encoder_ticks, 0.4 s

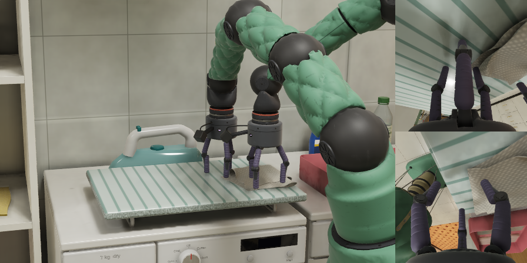R joints -38 45 23 76 -21 51 127, 472 166 95, 0 0 -100, 96 27 0, 80. L joints 3 44 15 68 -24 55 -14, 644 219 75, 0 0 -100, -44 -90 0, 61. Torso joints 246. Camera -949 758 592, 93 -28 -24, -28 -96 1
1620,2557,2306,2917,1812,2626,3493,80,2079,2548,2215,2816,1770,2678,1885,61,246

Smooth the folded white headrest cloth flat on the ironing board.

1623,2466,2301,2986,1821,2646,3356,90,2075,2513,2207,2830,1775,2701,1881,64,246
